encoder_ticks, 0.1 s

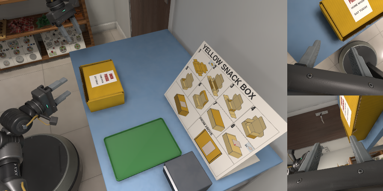R joints 33 38 -98 144 58 -37 -85, 411 -61 938, 76 64 -12, -9 -7 -99, 60. L joints 129 32 -122 126 -50 6 -41, 487 163 1020, 24 -23 -94, -69 -72 0, 60. Torso joints 689. Base. Camera 543 -664 1528, 20 61 -77, 95 -31 0
2426,2481,936,3685,2709,1627,1087,60,3513,2413,663,3479,1480,2119,1580,60,689,0,0,2048

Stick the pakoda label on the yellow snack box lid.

2426,2482,936,3685,2709,1627,1088,60,3512,2413,663,3478,1480,2119,1579,60,690,0,0,2048
